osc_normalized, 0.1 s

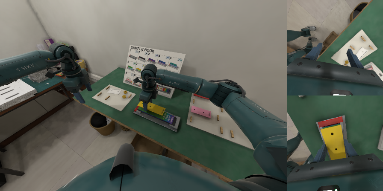R 469 -94 949, 1 0 -100, 81 -59 0, 54. L 515 224 1031, 0 0 -100, 99 -14 0, 80. Base. Camera 111 -13 1367, 72 -11 -68, -16 -99 0

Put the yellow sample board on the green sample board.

[-0.003, 0.001, -0.002, 0.000, 0.000, 0.000, 0.20, 0.000, 0.000, 0.000, 0.000, 0.000, 0.000, -0.46, 0.000, 0.000, 0.000]
